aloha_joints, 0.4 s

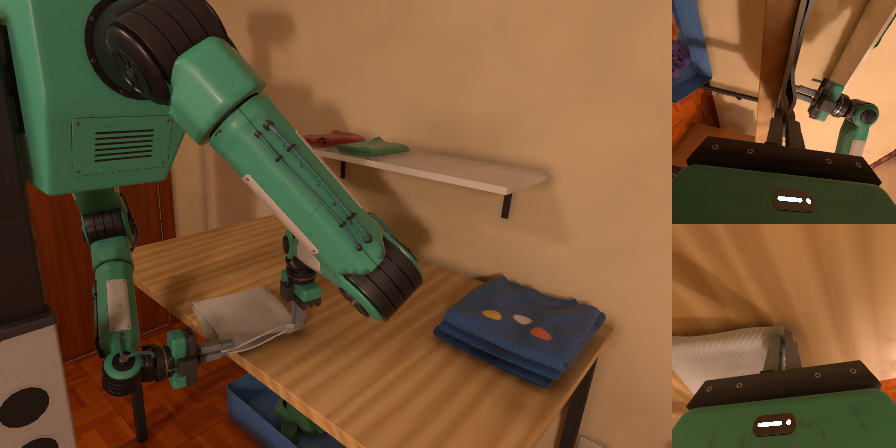R joints 31 34 -76 102 40 -75 79, 411 -115 26, 2 9 -100, -22 -97 -9, 5. L joints 13 6 -115 73 -73 -95 -149, 245 -73 14, 97 -23 -7, 8 4 100, 5. Torso joints 808. Base. Camera -214 -808 584, 69 65 -32, 69 -72 4
[0.224, 0.106, -2.010, 1.275, -1.275, -1.658, -2.596, 0.05, 0.539, 0.594, -1.318, 1.779, 0.697, -1.302, 1.377, 0.05, 0.808, 0.000, 0.000, 0.000]

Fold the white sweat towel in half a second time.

[0.246, 0.142, -2.014, 1.372, -1.283, -1.680, -2.483, 0.02, 0.574, 0.569, -1.304, 1.791, 0.768, -1.397, 1.381, 0.02, 0.808, 0.000, 0.000, 0.000]
